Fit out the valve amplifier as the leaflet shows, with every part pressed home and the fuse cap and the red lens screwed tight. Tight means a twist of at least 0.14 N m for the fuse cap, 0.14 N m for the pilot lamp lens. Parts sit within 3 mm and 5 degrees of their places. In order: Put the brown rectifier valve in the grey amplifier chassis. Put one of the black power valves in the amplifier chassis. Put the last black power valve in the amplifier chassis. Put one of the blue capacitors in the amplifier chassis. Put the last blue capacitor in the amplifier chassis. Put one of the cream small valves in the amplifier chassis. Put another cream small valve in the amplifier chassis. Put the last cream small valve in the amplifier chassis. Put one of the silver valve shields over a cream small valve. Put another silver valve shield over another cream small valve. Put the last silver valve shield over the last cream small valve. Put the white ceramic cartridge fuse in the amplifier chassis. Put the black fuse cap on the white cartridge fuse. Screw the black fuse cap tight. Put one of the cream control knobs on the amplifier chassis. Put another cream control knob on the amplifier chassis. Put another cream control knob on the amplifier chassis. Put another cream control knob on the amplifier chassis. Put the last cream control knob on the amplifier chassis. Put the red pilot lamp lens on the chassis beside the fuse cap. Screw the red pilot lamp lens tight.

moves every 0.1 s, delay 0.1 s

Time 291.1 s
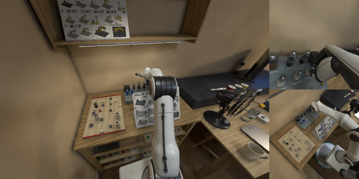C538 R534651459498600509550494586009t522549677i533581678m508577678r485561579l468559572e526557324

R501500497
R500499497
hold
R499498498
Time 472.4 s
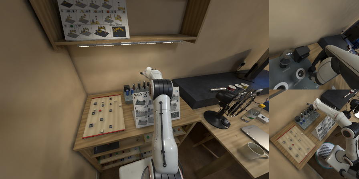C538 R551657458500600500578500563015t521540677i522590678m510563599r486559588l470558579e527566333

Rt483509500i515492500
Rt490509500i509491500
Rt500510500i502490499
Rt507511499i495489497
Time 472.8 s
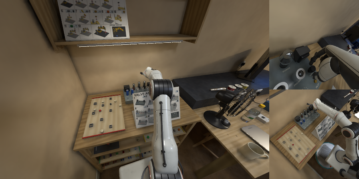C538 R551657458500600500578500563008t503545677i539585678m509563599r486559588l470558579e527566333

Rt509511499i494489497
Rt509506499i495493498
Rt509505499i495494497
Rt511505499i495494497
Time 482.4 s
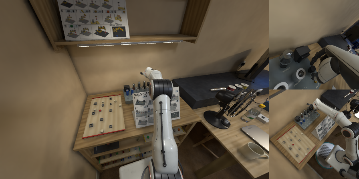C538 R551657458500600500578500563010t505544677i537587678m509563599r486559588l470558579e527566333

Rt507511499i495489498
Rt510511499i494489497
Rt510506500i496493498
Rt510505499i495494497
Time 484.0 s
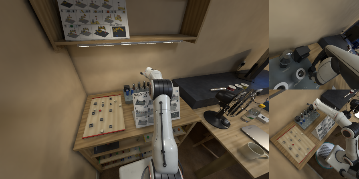C538 R551657459500600500578500563015t521540676i523590678m510563599r486559588l470558579e527566333

Rt483508500i516493500
Rt487510500i512491500
Rt496510500i505491500
Rt504511499i497490498
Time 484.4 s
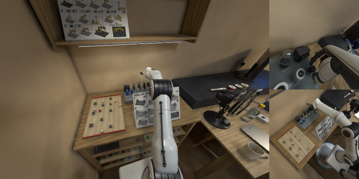C538 R551657458500600500578500563007t503546677i540585678m509563599r486559588l470558579e527566333

Rt509511499i494489497
Rt510506500i495492498
R500499499i495493498
Rt510505499i495494497
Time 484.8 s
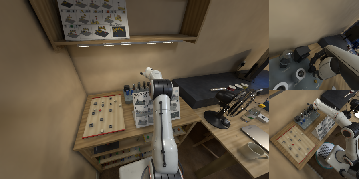C538 R551657458500600500578500563000t504552677i538579678m509563599r486559588l470558579e527566333

Rt511505498i494494497
Rt512506498i493494497
Rt513506498i492494497
Rt513508497i493493496
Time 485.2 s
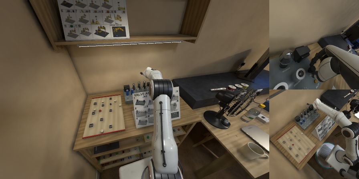C538 R551658458500600500578500563004t509548677i533583678m509563599r486559588l470558579e527566333

Rt512509497i494491497
Rt510511497i496490497
Rt504499500i497501500
Rt502496500i499504500
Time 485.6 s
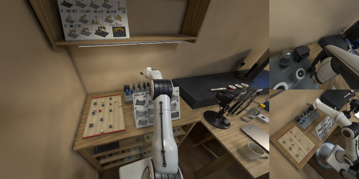C538 R552658458500600500578500563009t519544677i523586678m509563599r486559588l470558579e527566333

Rt501495500i500505500
Rt497497500i504503500
Rt489501500i510500500
Rt483506500i515495500
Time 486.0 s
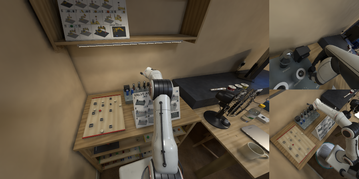C538 R551658458500600500578500563016t520539677i523591678m510563599r486559588l470558579e527566333

Rt484509500i515492500
Rt492510499i508491499
Rt502510499i500490498
Rt508511499i494489498
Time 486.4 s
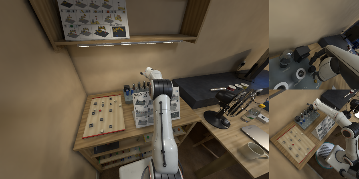C538 R551658458500600500578500563007t502546677i540585678m509563599r486559588l470558579e527566333

Rt509510499i494490497
Rt509506500i495493498
Rt510505499i495494497
Rt511505499i494495497
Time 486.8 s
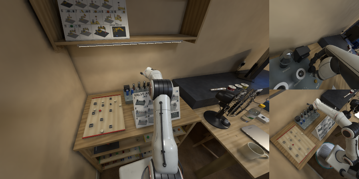C538 R551657458500600500578500563000t505552677i538579678m509563599r486559588l470558579e527566333

Rt512505498i493494497
Rt513506498i493494497
Rt513508497i493493496
Rt512509497i494492497
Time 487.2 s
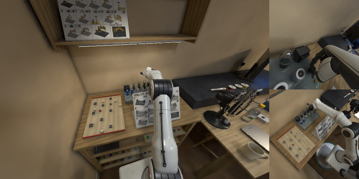C538 R552658458500600500578500563006t511546677i531584678m509563599r486559588l470558579e527566333

Rt511510497i495491497
hold
Rt503498500i498503500
Rt501495500i499505500
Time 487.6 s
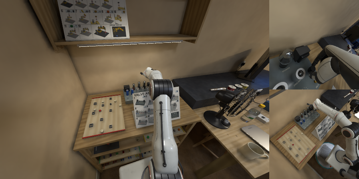C538 R552658458500600500578500563010t520544677i523586678m509563599r486559588l470558579e527566333

Rt498496500i501505500
Rt492499500i508502500
Rt485504500i514497500
Rt483508500i516492500
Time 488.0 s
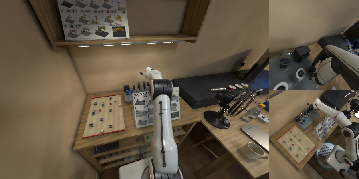C538 R551658458500600500578500563016t518539677i525591678m509563599r486559588l470558579e527566333

Rt489509500i511491500
Rt498510499i502491499
Rt506511499i496490498
Rt509511499i493489497
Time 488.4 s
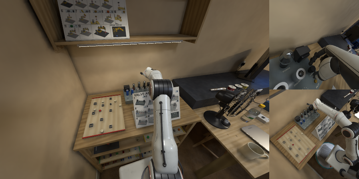C538 R551658458500600500578500563002t502549677i541582678m509563599r486559588l470558579e527566333

Rt509506500i495493498
Rt509505499
Rt510505499i495494497
R500500499t511505498i494494497
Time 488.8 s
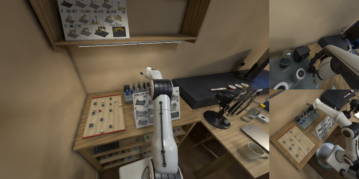C538 R551657458500600500578500563000t506551677i537580678m509563599r486559588l470558579e527566333

Rt512506498i493494497
Rt513507498i493493497
Rt513508497i493493496
Rt512510497i494491497
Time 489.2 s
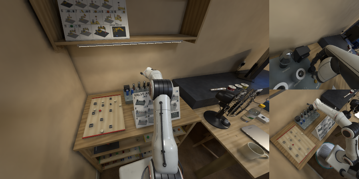C538 R551658459500600500578500563005t511547677i531584678m509563599r486559588l470558579e527566333

Rt510511497i496491497
Rt504499500i497502500
Rt502496500i499505500
Rt500495500i500505500
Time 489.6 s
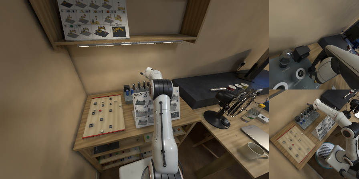C538 R552658458500600500578500563010t520544677i522587678m510563599r486559588l470558579e527566333

Rt495497500i505503500
Rt488502500i512499500
Rt483507500i516494500
Rt485509500i514491500
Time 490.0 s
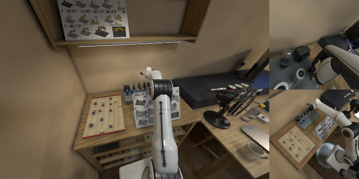C538 R551658458500600500578500563016t515540677i528591678m509563599r486559588l470558579e527566333

Rt494509499i506491499
Rt503511499i498490498
Rt509512498i494489497
Rt510507500i494492498
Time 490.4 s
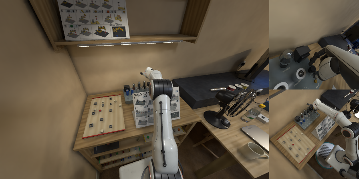C538 R551658458500600500578500563002t502549677i541581678m509563599r486559588l470558579e527566333

hold
Rt510505500i495494498
Rt511505498i495494497
Rt512505498i493494497
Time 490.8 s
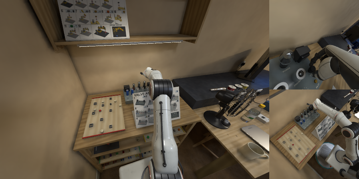C538 R551658459500600500578500563000t506550677i536580678m509563599r486559588l470558579e527566333

Rt513506497i493494496
Rt513508498i493493497
Rt512510497i494492497
Rt510511497i495491497
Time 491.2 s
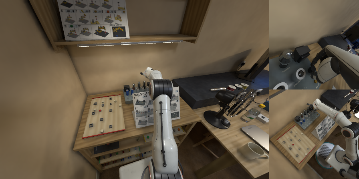C538 R552658458500600500578500563008t514545677i528585678m509563599r486559588l470558579e527566333

Rt505499500i496501500
Rt502497500i498504500
Rt502495499i500505500
Rt498497500i503504500
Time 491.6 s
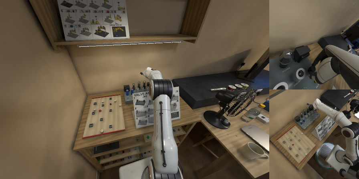C538 R551658458500600500578500563012t520542677i522588678m510563599r486559588l470558579e527566333

Rt491500500i509501500
Rt484505500i515496500
Rt483509500i515492500
Rt490509500i509491500
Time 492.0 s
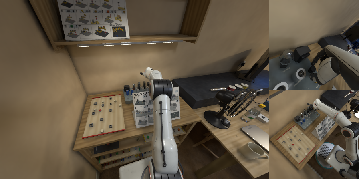C538 R551658458500600500578500563014t512541677i532590678m509563599r486559588l470558579e527566333

Rt500510500i501490499
Rt507511499i495489498
Rt509511499i494489497
Rt509506499i495493497
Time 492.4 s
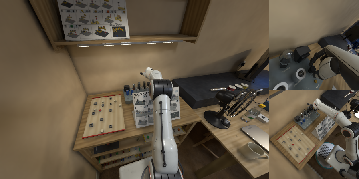C538 R551658458500600500578500563000t504551677i539579678m509563599r486559588l470558579e527566333

Rt510505499i495494497
Rt511505499i495494497
Rt512506498i494494497
Rt512506498i493494497
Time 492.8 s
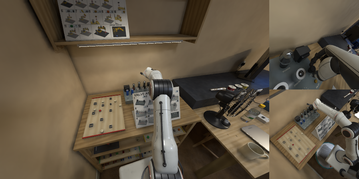C538 R551658458500600500578500563001t507549677i536581678m509563599r486559588l470558579e527566333

Rt513507497i492493496
Rt512509497i493492497
Rt511510497i495491497
Rt509511497
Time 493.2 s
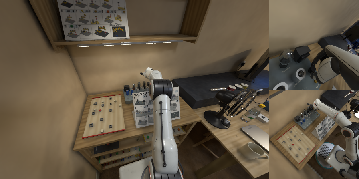C538 R552658458500600500578500563009t516544677i526585678m509563599r486559588l470558579e527566333

Rt504498500i498502500
Rt502496500i499505500
Rt500496500i500505500
Rt494498500i506503500
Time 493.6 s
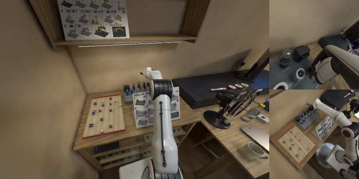C538 R551658458500600500578500563013t521541677i522588678m510563599r486559588l470558579e527566333

R500500498t486503500i513498500
Rt483508500i516493500
Rt487510500i512491500
Rt496510499i504491499
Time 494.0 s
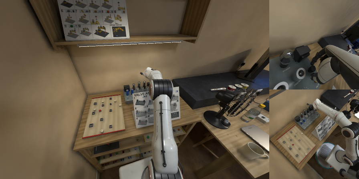C538 R551658458500600500578500563012t508542677i535588678m509563599r486559588l470558579e527566333

Rt504510499i497490498
Rt509511499i494489497
Rt510506500i495492498
hold
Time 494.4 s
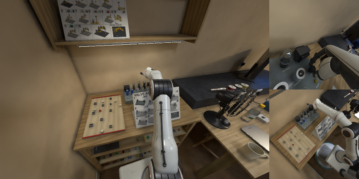C538 R551658458500600500578500563000t504552677i539579678m509563599r486559588l470558579e527566333

hold
Rt508506499i496493497
Rt508506499i495493497
Rt508506499
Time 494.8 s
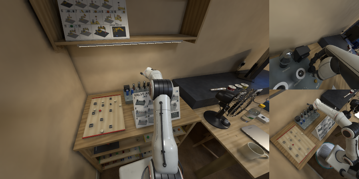C538 R551658458500600500578500563000t507551677i537580678m509563599r486559588l470558579e527566333

Rt508506499i496493497
Rt508507498
Ri497492497
R500499499t505509498i497491497
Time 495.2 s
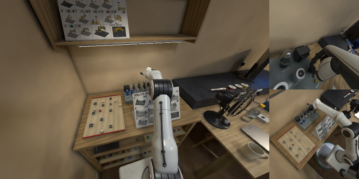C538 R551658458500600500578500563003t509549677i534583678m509563599r486559588l470558579e527566333

Rt501504499i499496498
Rt497498500i502502500
Rt497496500i503504500
Rt501494500i500505500
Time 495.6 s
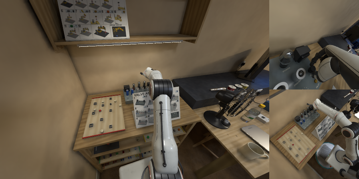C538 R551658458500600500578500563004t508548676i534584678m509563599r486559588l470558579e527566333

Rt507493500i494506500
Rt512494500i488505500
Rt512496500i488503500
Rt499501500i501500500m500500501
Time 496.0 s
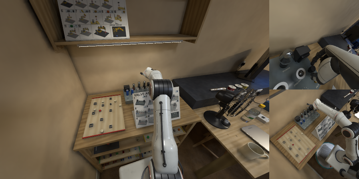C538 R551658458500600500578500563015t514541677i529590678m509563599r486559588l470558579e527566333

Rt502501500i497502500m499499506r500500503l500498503
Rt503501500m499499507l501498504
Rt505504500i494501500r500498505l500498505
Rt502506500i498496500
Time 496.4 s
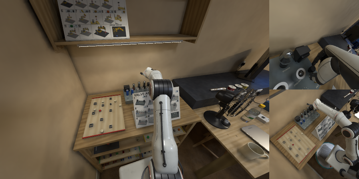C538 R551658458500600500578500563015t519540677i523593678m509562604r486559590l470556582e527566333

Rt501505500i500495500
Rt501500500i501494500
Ri501494500
Rt501503499i500498499
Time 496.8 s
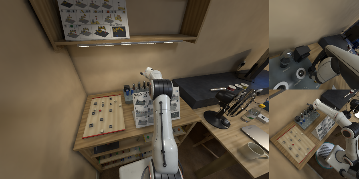C538 R551658458500600500578500563011t521543677i522589678m509562606r486557593l469555585e527566333

Rt501508498i500496498m500500498r500500499l501500499
Rt501512497i501493497m500499495r500500496l501501496
Rt501513497i501491498m500499495
Rm500500495r500500496l501501496
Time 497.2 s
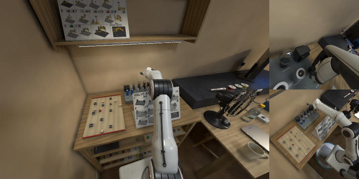C538 R551658458500600500578500563010t521544677i522587678m509562604r486557592l470556583e527566333

Rm500500495r500500496l501501496
Rt501511497r500501496
Ri501491497m500500496r500501496l500501497
Rm500500496r500501496l500500497
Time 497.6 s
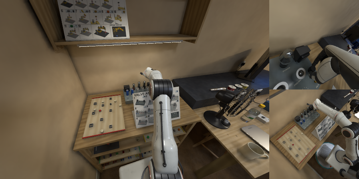C538 R551658458500600500578500563009t521544677i522587678m509562597r486558586l470557578e527566333

hold
Rm500500496r500501496l500501497
Rm500500496
hold
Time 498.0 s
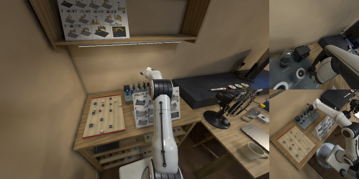C538 R551658458500600500578500563009t521544677i522587678m509562593r486558582l470558574e527566333

Rm500501497r499502498l500501499
hold
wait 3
Rt501506498i501494498m500500502r500500501l500500501
Rt500496500i500504500m500500503r500499503l500499502
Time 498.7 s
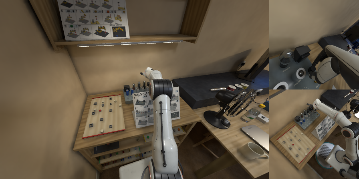C538 R551658458500600500578500563010t521544677i522587678m509563589r486560580l469559573e527566333

Rt498495500i501505500m500499504r500499504l501499503
Rt492498500i507503500m500499504l501499503
Rt486503500i514498500m500500503r500500503l501500503
Rt483508500i516492500m500500503
